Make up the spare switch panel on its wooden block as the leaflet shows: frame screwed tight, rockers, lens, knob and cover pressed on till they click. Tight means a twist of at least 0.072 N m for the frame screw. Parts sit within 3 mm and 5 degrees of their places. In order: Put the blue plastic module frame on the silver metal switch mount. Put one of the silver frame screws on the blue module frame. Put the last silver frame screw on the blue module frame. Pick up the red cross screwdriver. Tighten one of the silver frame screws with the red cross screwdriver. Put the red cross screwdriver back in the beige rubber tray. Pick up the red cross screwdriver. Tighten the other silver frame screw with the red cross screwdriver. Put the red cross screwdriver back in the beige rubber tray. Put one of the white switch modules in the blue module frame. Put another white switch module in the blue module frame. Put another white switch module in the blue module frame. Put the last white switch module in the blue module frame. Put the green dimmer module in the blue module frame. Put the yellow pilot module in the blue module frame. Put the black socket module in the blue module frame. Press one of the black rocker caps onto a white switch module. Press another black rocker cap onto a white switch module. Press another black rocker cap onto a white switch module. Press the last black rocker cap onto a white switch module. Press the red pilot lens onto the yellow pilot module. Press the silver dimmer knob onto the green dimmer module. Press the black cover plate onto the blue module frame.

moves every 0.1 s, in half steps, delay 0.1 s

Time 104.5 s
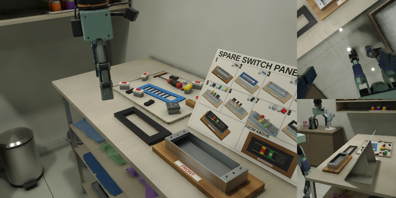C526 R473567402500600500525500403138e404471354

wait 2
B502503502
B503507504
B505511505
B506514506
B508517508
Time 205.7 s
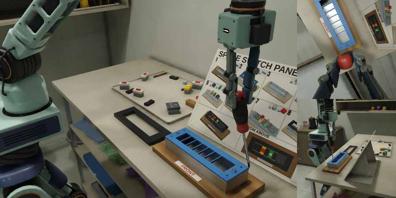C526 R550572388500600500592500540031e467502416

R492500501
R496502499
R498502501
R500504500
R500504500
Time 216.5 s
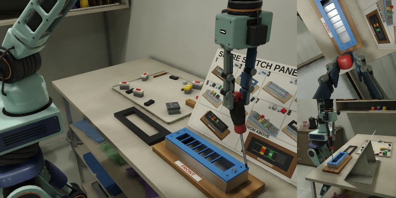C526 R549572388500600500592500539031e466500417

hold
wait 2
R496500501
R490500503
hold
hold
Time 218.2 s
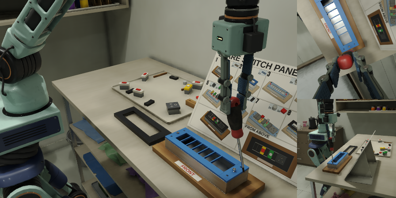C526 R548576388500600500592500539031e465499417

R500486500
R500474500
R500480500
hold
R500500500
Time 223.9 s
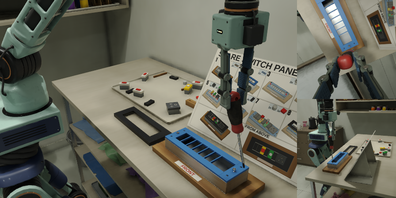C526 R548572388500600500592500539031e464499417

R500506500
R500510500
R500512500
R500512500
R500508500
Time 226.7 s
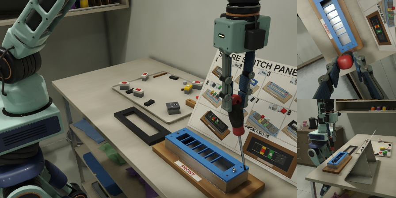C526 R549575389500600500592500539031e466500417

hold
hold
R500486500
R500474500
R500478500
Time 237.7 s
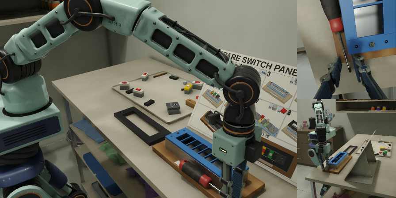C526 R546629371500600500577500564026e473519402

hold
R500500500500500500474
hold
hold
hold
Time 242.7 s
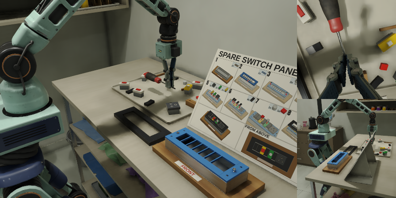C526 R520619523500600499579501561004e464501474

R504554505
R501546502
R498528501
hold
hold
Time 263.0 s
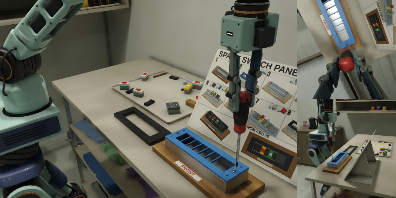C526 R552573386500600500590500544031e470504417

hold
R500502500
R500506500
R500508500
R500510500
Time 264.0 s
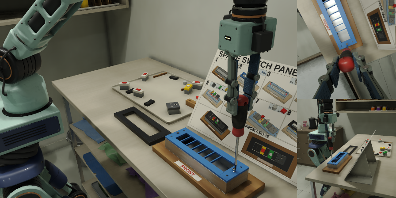C526 R551575386500600500590500544031e469503417

hold
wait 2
R500502500
R500504500500508500500
R503504501500548500500
R503506503500592500500
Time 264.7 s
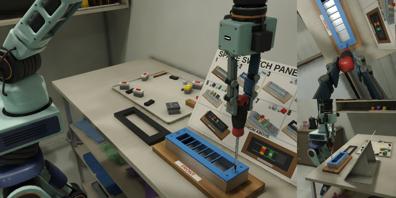C526 R551575386500600500593500537031e469503417

R505506503500612500500
R505506503500618500500
R505506503500616500500
R504506501500610500500
R504506501502570499500
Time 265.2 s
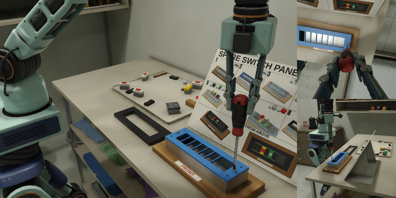C526 R552575386499600499580500440031e471505421

R504506501502528499500
R503506501
hold
R503506501501508497500
R502506499499548498500
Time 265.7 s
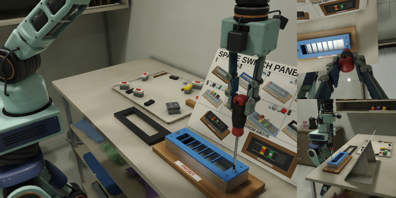C526 R552575386499600500565500424031e472505421

R504506499500592500500
R504506499500612500500
R504506499500618500500
R503506497500620500500
R503506497500618500500
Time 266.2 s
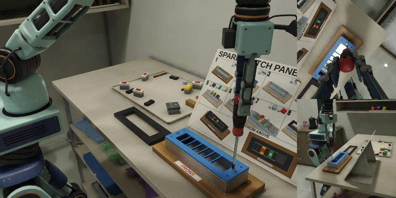C526 R552575386499600500483500401031e473506424

R503506497500618500500
R501506497500618500500
R501506497500616500500
R501506497498616501500
R499508498498618501500
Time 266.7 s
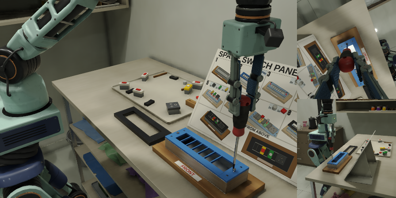C526 R552575385500600500405500469031e475508426

R499508498500620500500
R497508499500618500500e509506520
R499508498499616503500e507510523
R498508501499618503500e509508520
R498506501499610503500
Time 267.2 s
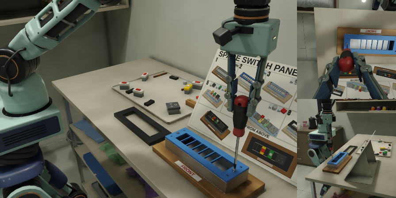C526 R552574384500600500429500571031e477509430

R498500501498570501500
R500492500498518501500
R502490499500456500500
R502494499500408500500
R504498499500388500500
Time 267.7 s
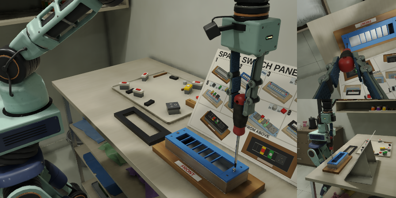C526 R551573384500600500442500582031e477510431

R504498501502384499500
R503498501502386499500
R503500501499384498500
R501500504499384498500
R501498504500384500500
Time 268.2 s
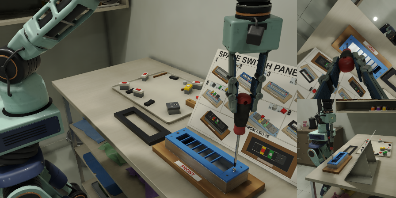C526 R552573385500600500401500488031e476508427

R501498502500384500500
R501500502500384500500
R499500503500384500500
R499498503500382500500
R497498503500384500500
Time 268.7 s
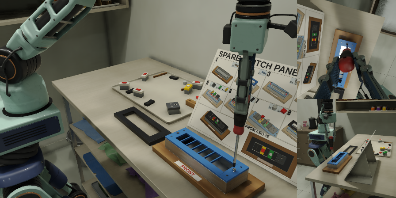C526 R552573386500600500466500406031e474507424

R497498503502386499500
R499500503502386499500
R498500501499384498500
R496500499499384498500
R494498500500382500500
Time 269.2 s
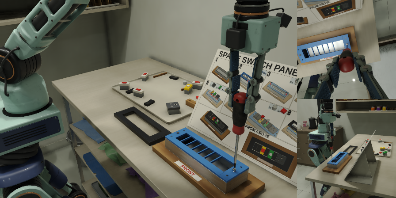C526 R552573386500600500567500426031e471505421

R497498499500384500500
R499500498500386500500e494498494
R497500497499384498500
R497498497499392498500
R499498496500432500500
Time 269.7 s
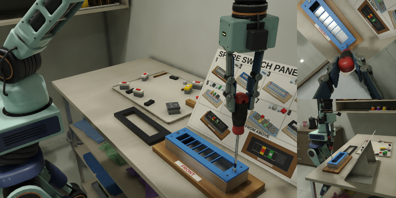C526 R551573386500600500597500524031e469503418

R500500500500474500500
hold
hold
R500500500
R500504500
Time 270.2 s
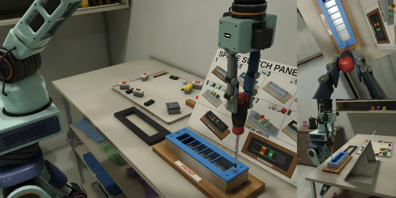C526 R551573385500600500590500544031e468503417

R500508500
R501510502
hold
R500502500
hold
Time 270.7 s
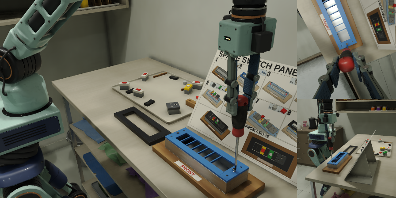C526 R551575386500600500590500544031e468503417

hold
R501502502500548500500
R503504503501596502500
R503504503501614502500
R503504503501616502500
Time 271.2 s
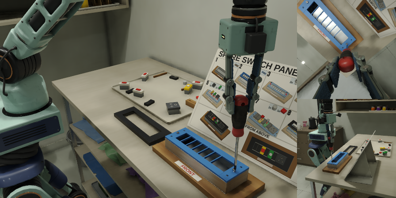C526 R551575386500600500600500500031e469503418

R503504503500618500500
R505504503500618500500
R504504501500616500500
R504504501502616499500
R504506499502616499500
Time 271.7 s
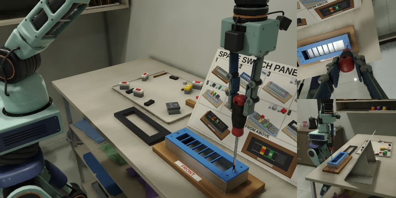C526 R552575386500600500545500411031e472505422

R504506499500616500500
R504506499500618500500
R504506499500616500500
R503506497502616499500
R503506497500616500500
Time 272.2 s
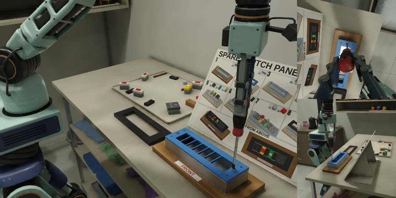C526 R552575385500600500442500418031e474507425

R501506497500616500500
R499506498500616500500
R499506498500618500500e508508518
R499508498500616500500
R500508500500616500500
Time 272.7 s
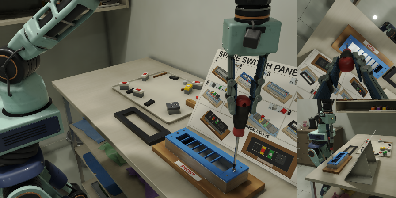C526 R552575384500600500401500514031e476509428

R498508501500616500500
R498508501501616502500
R498506501501608502500
R501500502501568502500
R501492502500516500500
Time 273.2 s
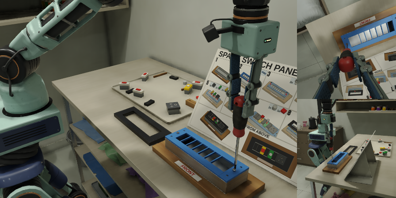C526 R551575384500600500460500592031e477510431

R502490499500456500500
R502492499500408500500
R504498499499386498500
R504498501499384498500
R503498501500384500500
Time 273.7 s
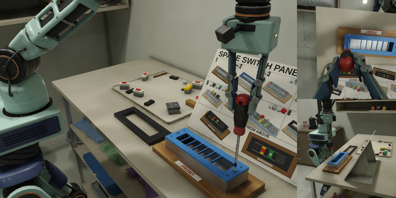C526 R552573384500600500413500550031e477509429

R503500501500384500500
R501500502502384499500
R501498502502384499500
R501498502499386498500e497494497
R501500504499384498500
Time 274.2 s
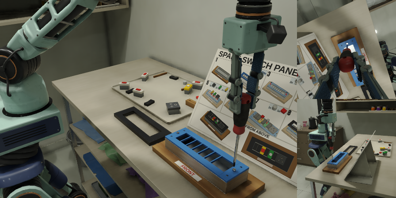C526 R553573385500600500415500447031e475508426

R500498506500384500500
R499498503500384500500
R496500501500384500500
R496500501500384500500
R496498501499384498500
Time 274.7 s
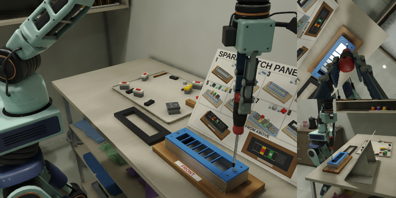C526 R552574386499600500508500400031e473506424

R498498501499384498500
R496498501500384500500
R498500501500384500500
R497500499500384500500
R496498499500384500500
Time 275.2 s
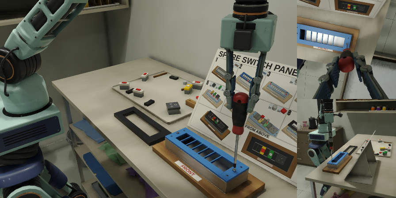C526 R551574386500600500592500461031e471504421

R497498497500382500500
R499500496500390500500
R499500498500434500500
R500500500500476500500
hold
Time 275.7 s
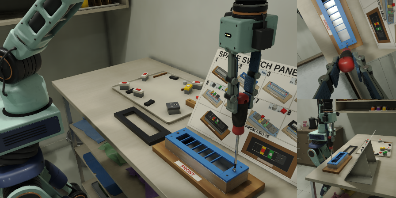C526 R551573386499600500590501543031e469504417

hold
R500504500
R500506500501500497500
R500510500
R500510500
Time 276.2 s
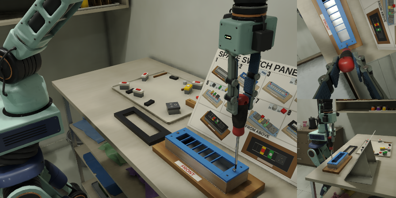C526 R551574385500600500590500544031e469503417

R501508502
hold
hold
hold
R503506501501548502500
R503506503501596502500
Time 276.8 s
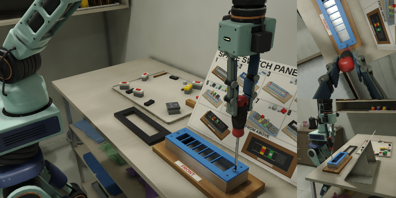C526 R551575386501600500590500544031e468503417

R503506503501614502500
R503506503502618499500
R503506503502618499500
R505506503502616499500
R505506503503616501500
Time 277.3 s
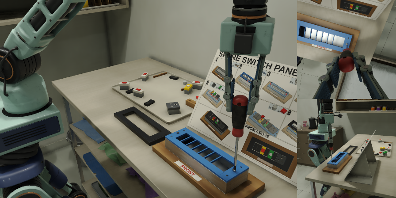C526 R551575386500600500585500448031e470504421

R506506500503616501500
R503502497501616502500e513510519
R502504499500618500500
R502504499499616503500
R502504499501616502500
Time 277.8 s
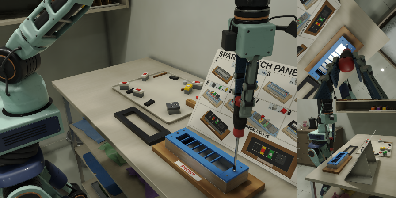C526 R552575385501600500493500400031e473506425

R501502497503616501500
R499502498503616501500
R500502500501618502500
R498502501501618502500
R498504501502616499500
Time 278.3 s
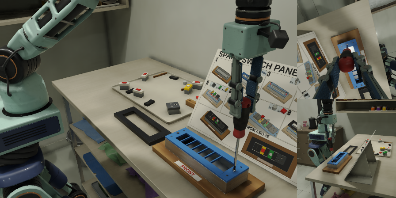C526 R552576385500600500408500460031e476508427

R498504501502616499500
R499504503502616499500
R499504503502616499500
R498504501502616499500
R500504500502610499500
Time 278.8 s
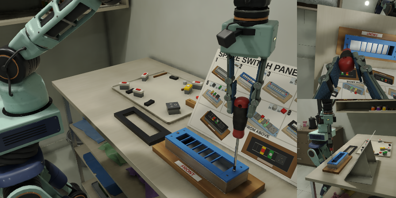C526 R551575384500600499422500563031e477509431

R500496500502566499500e505508509
R501488502502516499500
R503488501499456498500
R503494497499408498500
R503498497499386498500
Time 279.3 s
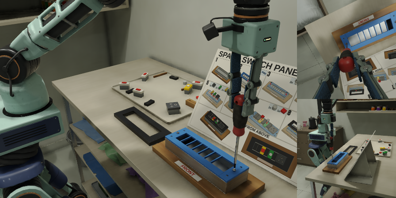C526 R551574385500600500451500587031e478510432

R504498499500384500500
R503498501500384500500
R503498501499386498500
R501498502499384498500
R501498504500384500500
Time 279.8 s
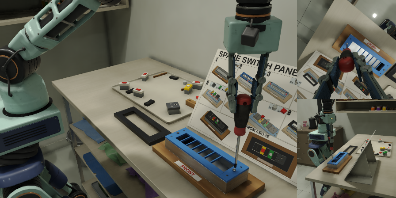C526 R552574385500600500400500498031e476509428

R501500504500384500500
R501500502500384500500
R499498503499384498500
R499498503499384498500
R499500503500382500500
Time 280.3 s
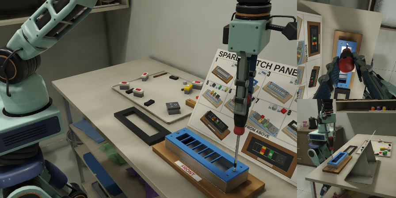C526 R553574385500600500455500411031e474507425

R498498501500384500500
R496500501499386498500
R496498501499384498500
R496498501500382500500
R498498501500384500500e494496494
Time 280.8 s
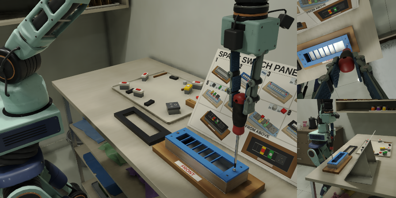C526 R552574386500600500559500419031e471505422

R497500499499386498500
R496498499499384498500
R497500497499384498500
R499500496500392500500
R499500498498432501500
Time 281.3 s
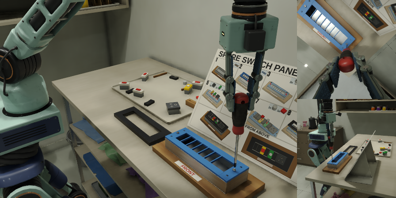C526 R551574386500600500599499514031e469503419

R500500500500474500500
hold
hold
R500502500
R497506499
